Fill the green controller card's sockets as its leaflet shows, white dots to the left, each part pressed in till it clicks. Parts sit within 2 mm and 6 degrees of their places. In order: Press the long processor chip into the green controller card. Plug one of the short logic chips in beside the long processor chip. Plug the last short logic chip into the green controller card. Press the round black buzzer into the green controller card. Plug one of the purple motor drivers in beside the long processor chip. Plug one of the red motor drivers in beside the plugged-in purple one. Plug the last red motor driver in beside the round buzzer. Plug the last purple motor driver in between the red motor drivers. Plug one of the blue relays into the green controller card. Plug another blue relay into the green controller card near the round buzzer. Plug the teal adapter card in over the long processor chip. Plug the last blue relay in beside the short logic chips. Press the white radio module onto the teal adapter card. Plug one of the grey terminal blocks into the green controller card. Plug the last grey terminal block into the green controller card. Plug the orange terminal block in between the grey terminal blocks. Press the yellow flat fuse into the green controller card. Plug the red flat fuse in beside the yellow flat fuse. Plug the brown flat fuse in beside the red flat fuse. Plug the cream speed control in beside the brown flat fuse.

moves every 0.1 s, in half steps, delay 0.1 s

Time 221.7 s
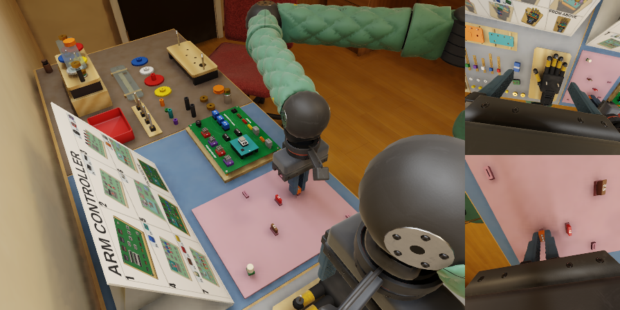C545 R528654373500600500413500451011e520608498 L531602284500600500454500589110e642578231

R494458519
R486460538e512482533
R475464562
R467468579
R461472588
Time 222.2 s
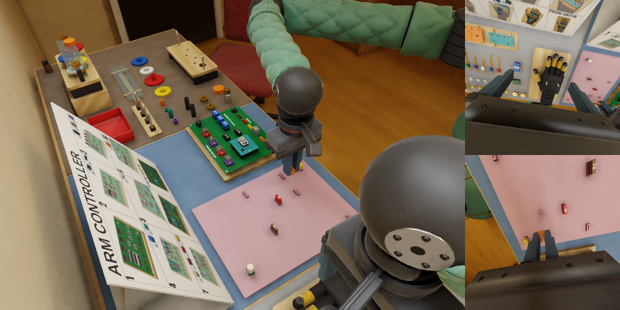C545 R523644385500600499413500451011e525604510 L531602284500600500454500589110e642578232

R463480590
R463486590502498500500e538502573
R465490589e540498572
R469494579
R474502564
